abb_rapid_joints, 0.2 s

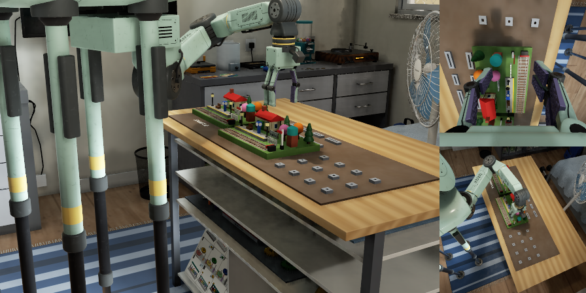R joints -28 105 66 125 64 100 4, 501 -219 175, 0 0 -100, -96 28 0, 70. Torso joints 620. Base. Camera -673 -1133 478, 68 67 -29, 70 -71 0
MoveAbsJ [-27.9,104.6,66.3,125.0,64.3,99.9,4.1], vmax, fine, tool0;
g_MoveTo 70.2;
Set_torso [619.6];
Set_base [0.0,0.0,0.0];

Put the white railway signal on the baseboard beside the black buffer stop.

Stop;
